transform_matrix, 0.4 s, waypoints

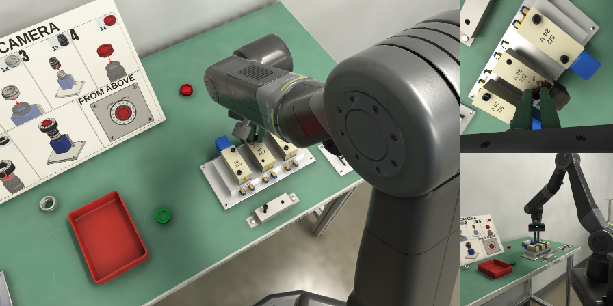R 437 286 909, 0 0 -100, 9 100 0, 9. Base. Camera 25 233 1594, 46 12 -88, 25 -97 -1
matrix: -0.996 0.090 0.005 0.437 0.090 0.996 -0.004 0.286 -0.005 -0.004 -1.000 0.909; gripper: 0.009
base: 0.000 0.000 0.000

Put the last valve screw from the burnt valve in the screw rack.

matrix: -0.942 -0.336 0.007 0.436 -0.336 0.942 -0.001 0.285 -0.006 -0.003 -1.000 0.933; gripper: 0.000
